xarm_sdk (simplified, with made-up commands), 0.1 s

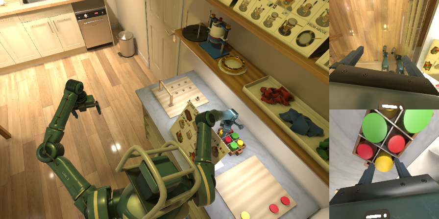R 435 -578 82, 1 0 -100, -86 51 -1, 56. L 530 262 418, 0 0 -100, 0 -100 0, 110. Base. Camera -180 13 1274, 60 -15 -79, -23 -97 1
right.set_servo_cartesian([435.1, -577.6, 81.9, -179.7, 0.2, -120.7])
right.set_gripper_position(436)
left.set_servo_cartesian([529.9, 261.8, 417.6, -180.0, 0.0, 0.0])
left.set_gripper_position(850)
base.move(0.0, 0.0, 0.0)

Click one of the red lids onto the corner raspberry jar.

right.set_servo_cartesian([430.7, -578.5, 89.4, -179.7, 0.1, -120.7])
right.set_gripper_position(483)
left.set_servo_cartesian([529.9, 261.9, 417.6, -180.0, 0.0, 0.0])
